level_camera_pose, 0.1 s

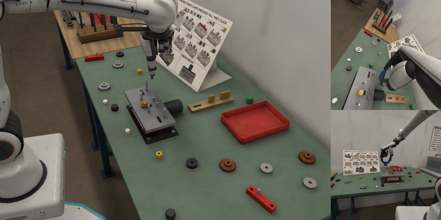R -48 569 930, 1 100 3, -13 -3 99, 19, tips 21 38 177, 22 94 178, 9 64 89, -15 61 79, -32 59 72. Base. Camera 755, 0 64 77, 100 0 0
R488642483501600503487497599019t500500500i500500500m500500500r500500500l500500500 B500500500

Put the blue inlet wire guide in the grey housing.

R483642483499600503473497596004t501515497i502485496m500499500l501500500
